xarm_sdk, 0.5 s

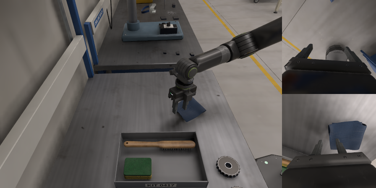R 488 -581 939, 6 -1 -100, -96 26 -6, 45. L 642 233 949, 0 0 -100, 0 -100 0, 110. Camera 1010 -242 1547, -50 -57 -65, -72 69 -5
right.set_servo_cartesian([488.4, -581.3, 939.5, -176.7, 0.2, -105.1])
right.set_gripper_position(347)
left.set_servo_cartesian([642.0, 233.0, 949.5, -179.9, 0.1, 0.0])
left.set_gripper_position(850)

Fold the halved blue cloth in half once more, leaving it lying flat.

right.set_servo_cartesian([447.4, -582.1, 952.2, -184.1, 0.1, -99.5])
right.set_gripper_position(345)
left.set_servo_cartesian([641.3, 233.5, 949.7, -179.9, 0.2, 0.0])
